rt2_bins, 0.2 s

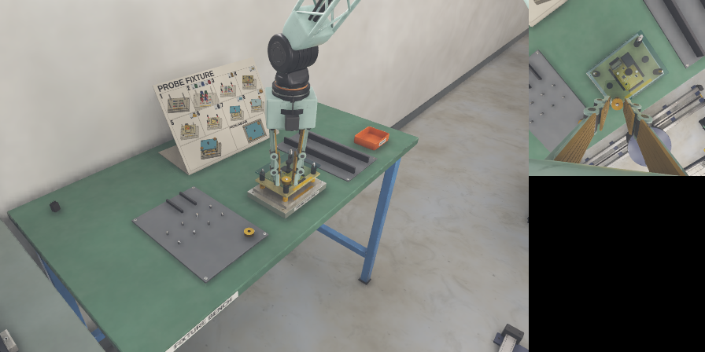R 807 -132 119, 0 0 -100, -69 -72 0, 35. Base. Camera 277 534 710, 55 -60 -57, -73 -68 1

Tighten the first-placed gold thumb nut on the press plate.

0 128 128 128 128 128 130 240 128 128 128
